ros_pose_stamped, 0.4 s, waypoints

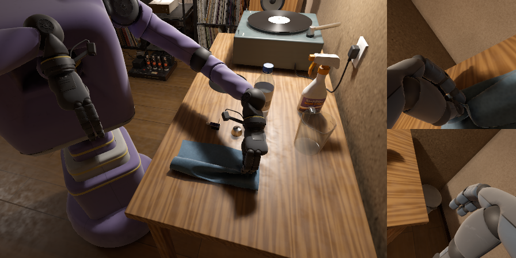R 409 59 220, 0 0 -100, 100 0 0, 83, tips 17 -11 104, 26 92 107, 7 92 107. L 606 392 30, 27 -29 -92, -85 37 -36, 0, tips 17 -30 106, 26 -41 107, 7 -41 107. Camera 883 89 566, -65 33 -69, 48 87 -4
right_pose: {position: {x: 0.4091, y: 0.0593, z: 0.2204}, orientation: {x: 0.707, y: 0.707, z: -0.002, w: 0.000}}
right_gripper: {position: 0.0826}
right_thumb: {thumb_x: 0.0167, thumb_y: -0.0107, thumb_z: 0.1042}
right_index: {index_x: 0.0263, index_y: 0.0917, index_z: 0.1066}
right_middle: {middle_x: 0.0072, middle_y: 0.0917, middle_z: 0.1066}
left_pose: {position: {x: 0.6057, y: 0.3917, z: 0.0300}, orientation: {x: -0.525, y: 0.828, z: -0.196, w: 0.036}}
left_gripper: {position: 0.0000}
left_thumb: {thumb_x: 0.0165, thumb_y: -0.0302, thumb_z: 0.1061}
left_index: {index_x: 0.0263, index_y: -0.0405, index_z: 0.1067}
left_middle: {middle_x: 0.0072, middle_y: -0.0406, middle_z: 0.1068}

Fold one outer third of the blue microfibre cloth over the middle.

right_pose: {position: {x: 0.4090, y: 0.0593, z: 0.2204}, orientation: {x: 0.707, y: 0.707, z: -0.001, w: 0.000}}
left_pose: {position: {x: 0.6085, y: 0.3746, z: 0.0418}, orientation: {x: -0.529, y: 0.834, z: -0.152, w: 0.028}}
left_thumb: {thumb_x: 0.0208, thumb_y: -0.0617, thumb_z: 0.0907}
left_index: {index_x: 0.0263, index_y: -0.0211, index_z: 0.0935}
left_middle: {middle_x: 0.0072, middle_y: -0.0291, middle_z: 0.1005}
